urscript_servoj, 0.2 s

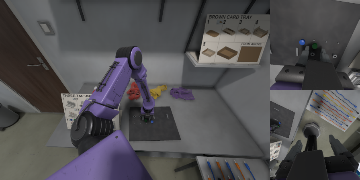R joints 168 33 40 112 -3 -99 76, 392 -161 493, 0 0 -100, 0 -100 0, 94. L joints 121 28 2 112 -61 -20 -82, 405 323 65, 0 0 -100, -77 64 0, 40. Torso joints 824. Base. Head 53 45. Camera 98 66 783, 42 56 -71, 80 -60 0
servoj([2.9299, 0.5796, 0.7007, 1.9568, -0.0561, -1.7203, 1.3181]) # right
rq_move(0) # right
servoj([2.1202, 0.4821, 0.0405, 1.9483, -1.0629, -0.3520, -1.4381]) # left
rq_move(147) # left
set_torso([0.824])
set_base([0.000, 0.000, 0.0000])
set_head([0.9278, 0.7907])

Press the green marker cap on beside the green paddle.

servoj([2.9277, 0.5776, 0.7014, 1.9545, -0.0556, -1.7203, 1.3178]) # right
servoj([2.0644, 0.4721, 0.0459, 1.9112, -1.0770, -0.3224, -1.4361]) # left
set_base([0.000, 0.000, -0.0001])
